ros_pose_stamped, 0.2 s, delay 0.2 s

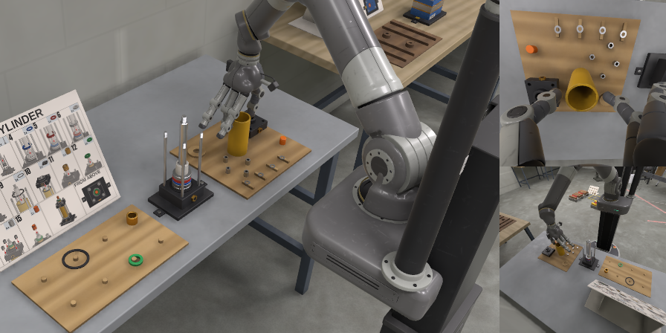R 614 -230 121, 0 4 -100, 0 100 4, 74, tips 0 -50 176, 30 121 160, 0 48 178, -30 125 157. Base. Camera -253 967 1101, 44 -65 -62, -78 -62 10
pose: {position: {x: 0.6137, y: -0.2296, z: 0.1209}, orientation: {x: 0.002, y: 1.000, z: 0.019, w: 0.002}}
gripper: {position: 0.0740}
thumb: {thumb_x: 0.0000, thumb_y: -0.0496, thumb_z: 0.1759}
index: {index_x: 0.0303, index_y: 0.1213, index_z: 0.1600}
middle: {middle_x: 0.0000, middle_y: 0.0476, middle_z: 0.1780}
ring: {ring_x: -0.0303, ring_y: 0.1246, ring_z: 0.1569}
base: {forward: 0.0000, left: 0.0000, turn_left: 0.000}

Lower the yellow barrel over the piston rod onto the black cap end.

pose: {position: {x: 0.6136, y: -0.2296, z: 0.1210}, orientation: {x: 0.002, y: 1.000, z: 0.019, w: 0.002}}
gripper: {position: 0.0568}
thumb: {thumb_x: 0.0000, thumb_y: -0.0408, thumb_z: 0.1759}
index: {index_x: 0.0303, index_y: 0.1252, index_z: 0.1561}
middle: {middle_x: 0.0000, middle_y: 0.0385, middle_z: 0.1780}
ring: {ring_x: -0.0303, ring_y: 0.1252, ring_z: 0.1571}
